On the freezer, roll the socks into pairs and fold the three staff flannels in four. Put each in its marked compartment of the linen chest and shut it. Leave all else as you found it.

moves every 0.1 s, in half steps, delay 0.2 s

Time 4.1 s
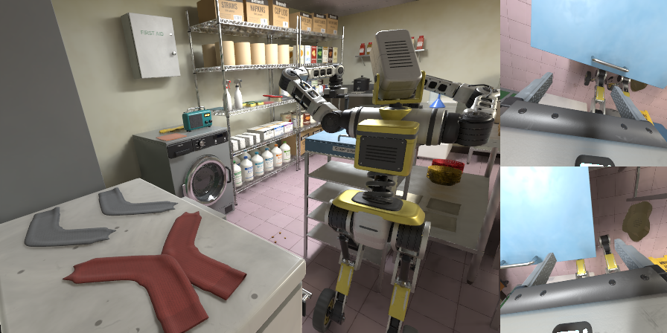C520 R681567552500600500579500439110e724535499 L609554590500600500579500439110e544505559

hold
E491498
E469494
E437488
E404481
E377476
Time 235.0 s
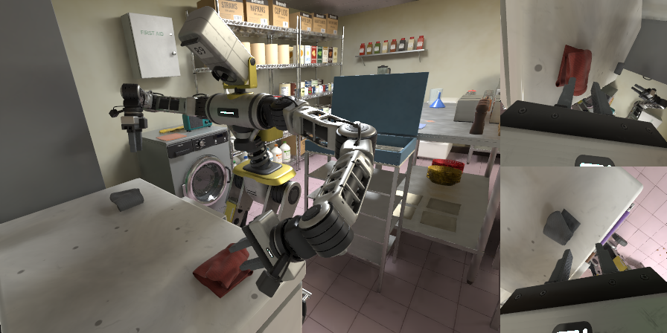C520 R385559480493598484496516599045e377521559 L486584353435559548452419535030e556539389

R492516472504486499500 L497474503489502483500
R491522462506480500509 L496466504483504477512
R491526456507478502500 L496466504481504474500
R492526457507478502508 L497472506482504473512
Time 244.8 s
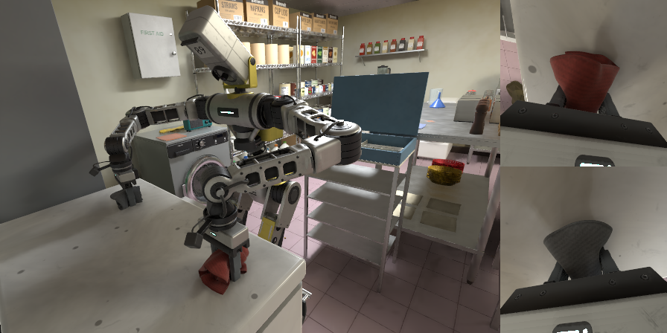C520 R382601454499600500438499578042e373534524 L479601361500600500427500569041e546536385

hold
hold
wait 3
R501504501499500499503 L500502500501500499504
hold
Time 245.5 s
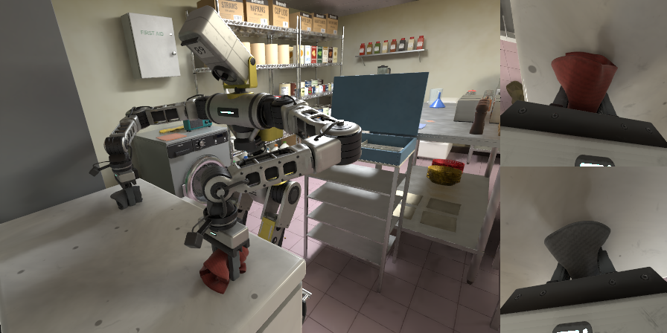C520 R382601454499600500438500578040e373534524 L479601361500600500427500569039e546536385

R500504500501500499497
L499502499500500500496
hold
hold
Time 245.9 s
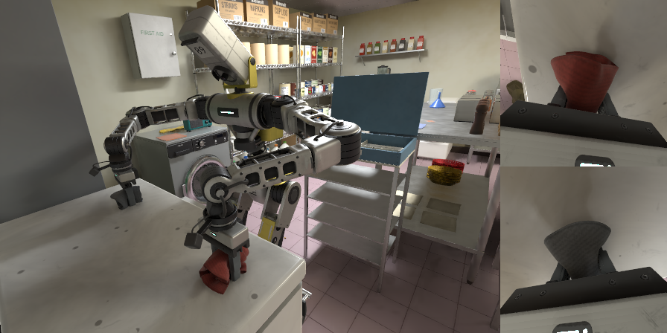C520 R382601454500600500438500578041e373534524 L479601361500600500427500569043e546536385

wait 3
R500504500500500500495 L499502499499500501495
hold
R501504501500500500495 L500502500500500500497
hold
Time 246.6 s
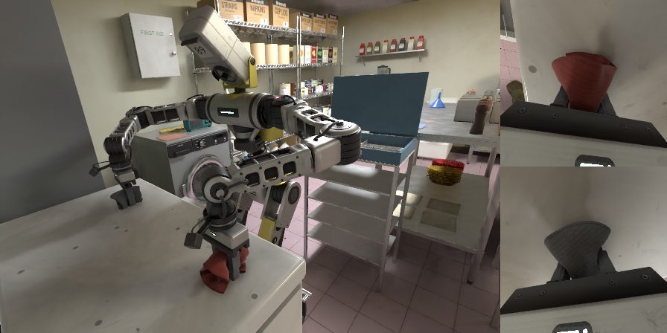C520 R382601454500600500438500578037e373534524 L479601361500600500427500569035e546536385

R500504500500500500495 L500502500500500500495
hold
hold
hold
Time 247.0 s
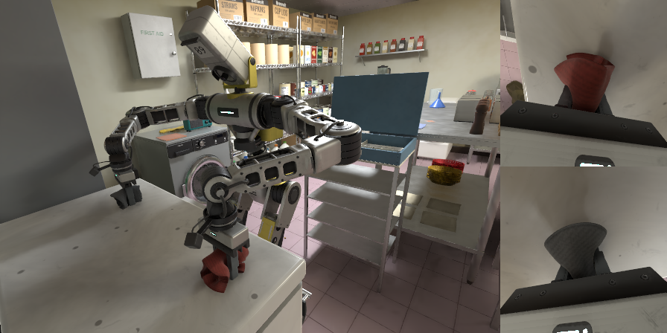C520 R382601454499600500438500578030e373534524 L479601361500600500427500569029e546536385

R500504500500500497495 L500502500501500499495
hold
R500504500500500500500 L500502500500500500500
hold
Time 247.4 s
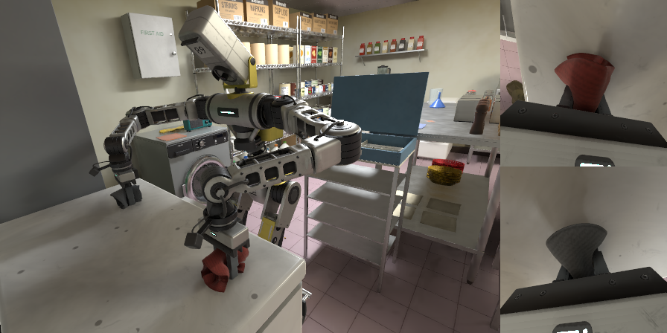C520 R382601454500600500438500578027e373534524 L479601361500600500427500569026e546536385

R500504500500500500497
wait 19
R500502500
R500494500 L499492499
R500482500 L499480499
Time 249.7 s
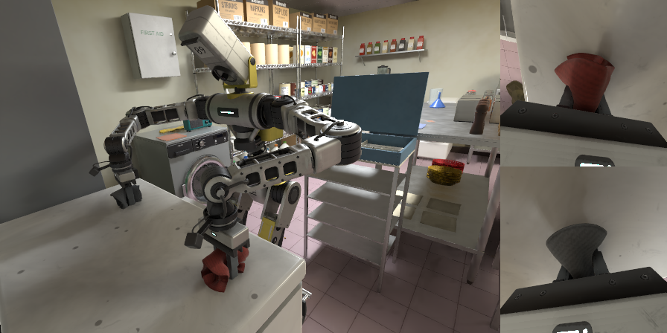C520 R382601454500600500438500578027e373534524 L479601361500600500427500569026e546536385

R499458501 L497458500
R497440500 L499440501
R499438499 L499438501
R501446499 L499448501500498500500
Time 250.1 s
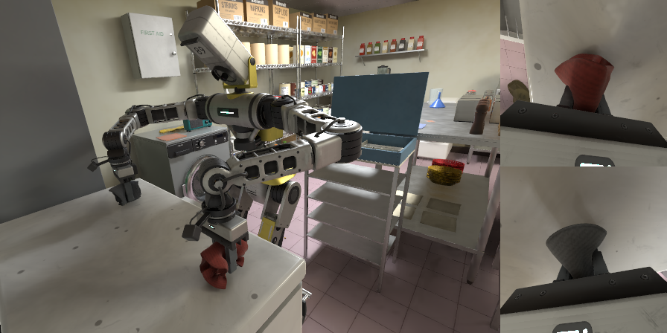C520 R381595454500600500438500578026e373533525 L479595361500600500427500569026e546535385

R501456499 L496456504500492500500
R501462501 L494462508500488500500
R501466504 L487464513500488500500
R501466504 L480464517500488500500
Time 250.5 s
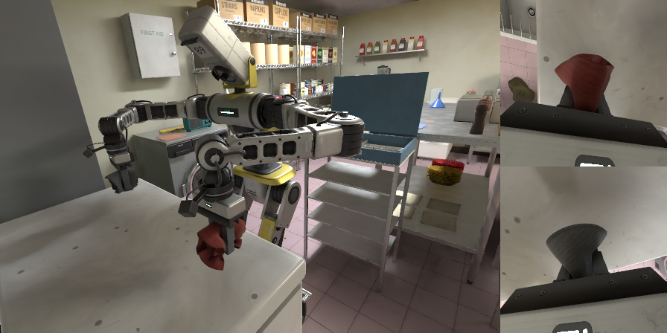C520 R382583454500600500438500578026e373527526 L478583362500600500424500565026e547532384

R501468507 L471464522500488500500
R501468510 L468466528501488499500
R503472511 L463468533501488499500e470484492
R503474511 L458472538500488500500
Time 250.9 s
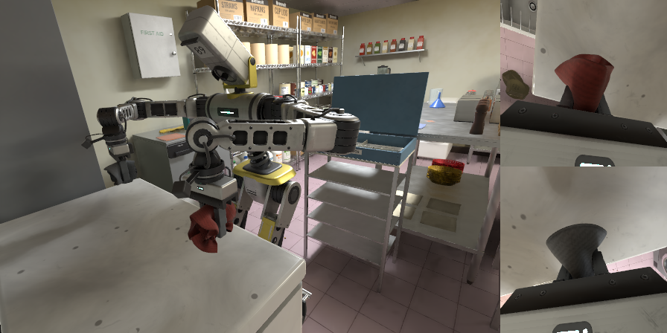C520 R382576455500600500438500578026e373525526 L473576366500600500419500559026e544530383

R504476513501498499500 L453476543500488500500
R505478514 L447478549501486501500
R505482514 L441480551501486501500
R504484516 L440482553500488500500
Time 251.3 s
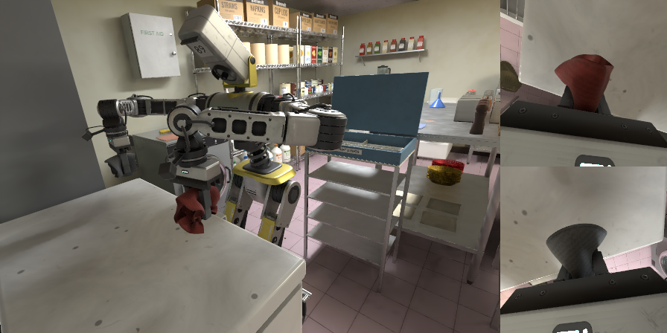C520 R383571458500600500437500578026e373522529 L464570375500600500414500551026e536528382

R503488517 L435488557500488500500e434486500
R503492517 L435494557500488500500
R503496511 L450496546500490500500
R501496507 L468496531
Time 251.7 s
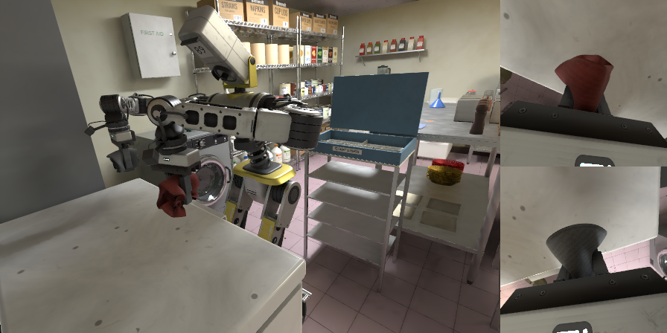C520 R384568461500600500437500578026e372521531 L451567387500600500409500542026e523526381

L486500514501498501500
hold
hold
hold
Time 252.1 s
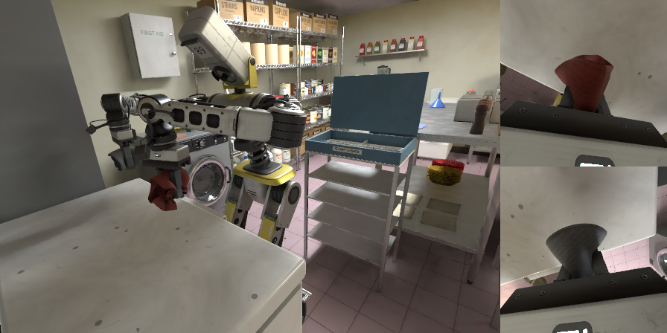C520 R384567463500600500437500578026e372521533 L445567392500600501408500539026e515525382

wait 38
B499500500
B498500500
L501498501 B496500500
B495500500
B493500500
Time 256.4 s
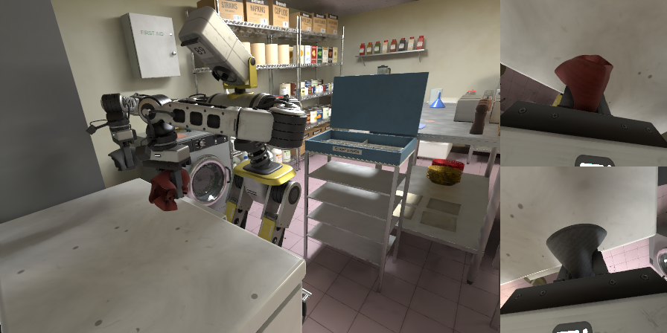C520 R384567463500600500437500578026e373521533 L445567392500600501408499539026e515525382

B492500500
B492500500
B491500500
B490500500
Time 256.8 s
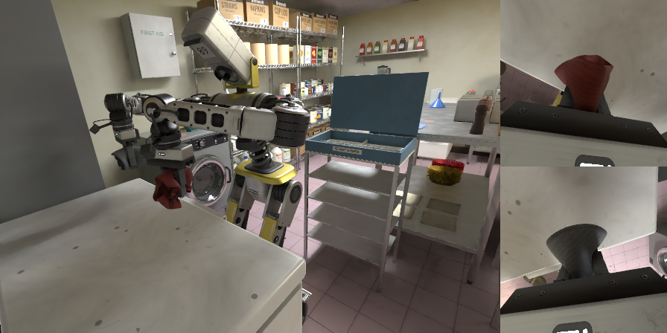C520 R386567465501600500437500578026e375521535 L447567395500600501408499539026e517525384

L500500500 B490500500
B490500500
B490500500
B490500500
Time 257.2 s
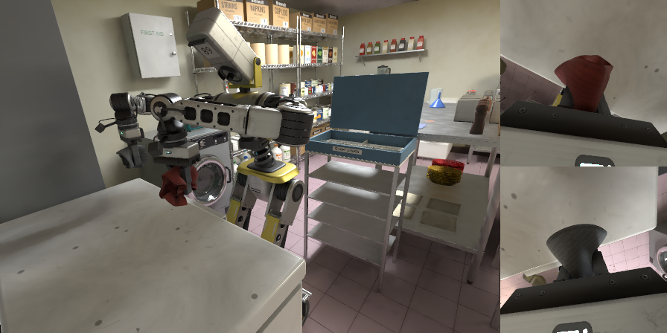C520 R389567468500600500437500578026e378521539 L450567398500600501408499539026e521525388

B490500500
B491500500
B492500500
B492500499
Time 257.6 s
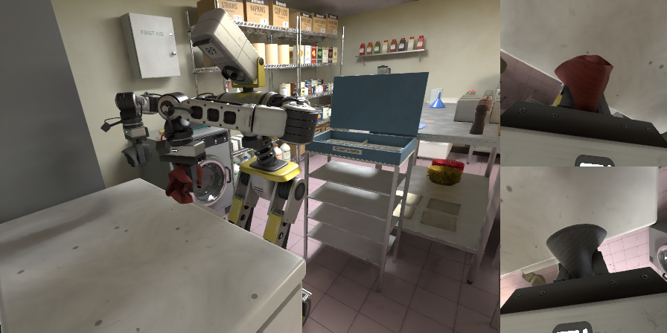C520 R392567471500600500437500578026e381521541 L453567401500600501408499539026e523525391

B493500499
B495500500
B497500501
hold
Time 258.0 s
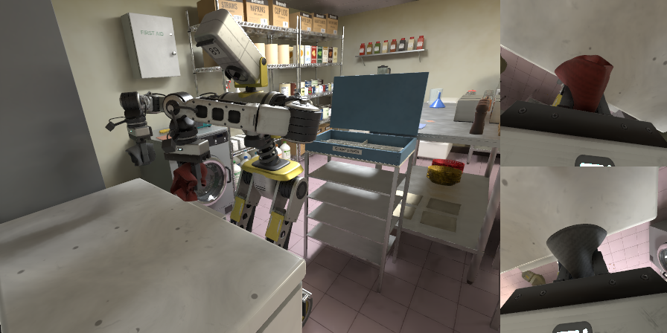C520 R394567473500600500437500578026e383521544 L455567403500600501408499539026e525525393

B499500500
hold
B498500500
B496500500
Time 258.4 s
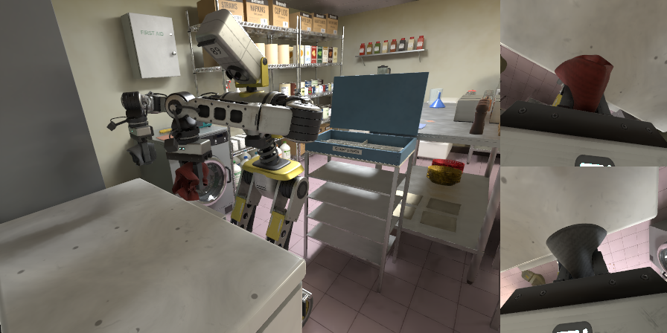C520 R395567474500600500437500578026e384521545 L456567404500600501408499539026e526525394

B494500500
R501500501 B493500500
B493500500
B492500499
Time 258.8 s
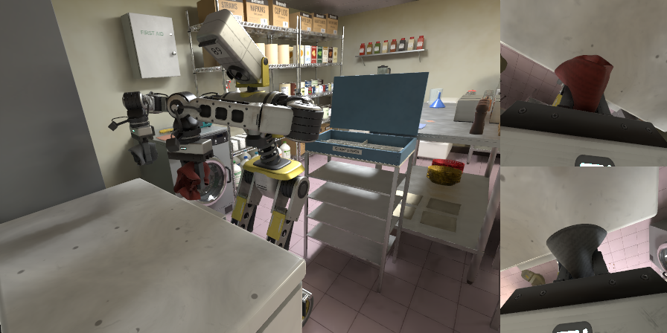C520 R396567475501600500437500578026e385521546 L457567405500600501408499539026e527525395

B491500499
B490500500
B490500500
B490500500
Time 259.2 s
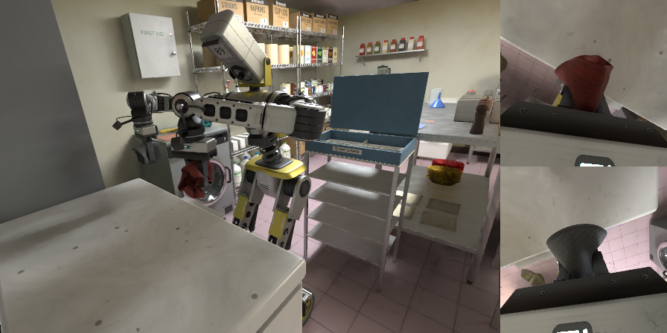C520 R399567478500600500437500578026e387521548 L459567407500600501408499539026e529525397

B490500500
B490500500
B490500500
B490500500
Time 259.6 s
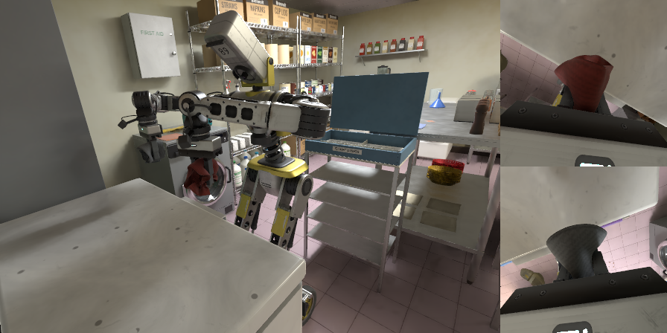C520 R402567481500600500437500578026e390521551 L462567410500600501408499539026e533525400

B491500500
B493500500
B494500500
B495500500
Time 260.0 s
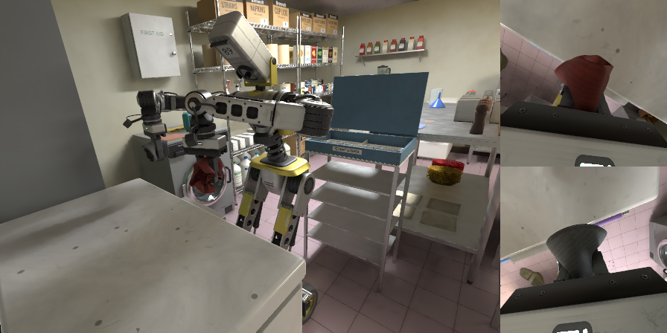C520 R405567484500600500437500578026e393521554 L465567413500600501408499539026e536525403

B496500500
B497500500
hold
hold
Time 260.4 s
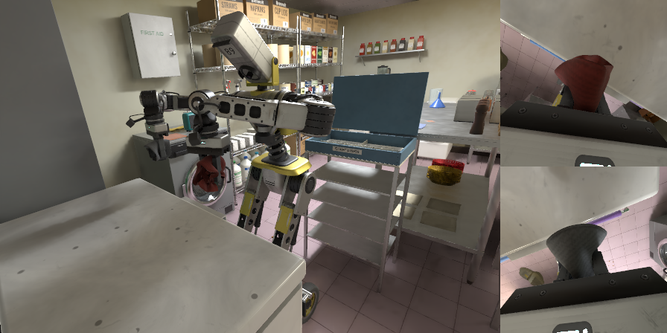C520 R406567486500600500437500578026e395521556 L467567415500600501408499539026e537525405

B499500500
B497500500
B495500500
B494500500
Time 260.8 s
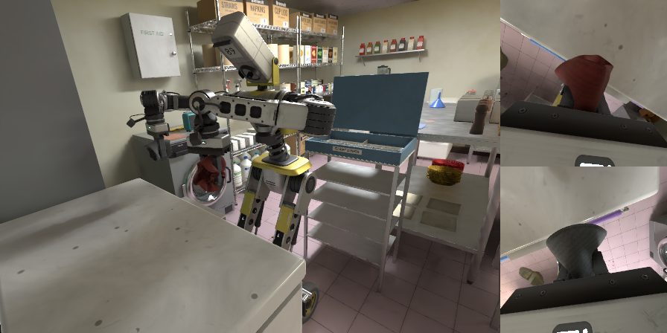C520 R407567486501600500437500578026e395521556 L467567415500600501408500539026e538525405

B493500500
B492500500
B491500500
B490500500
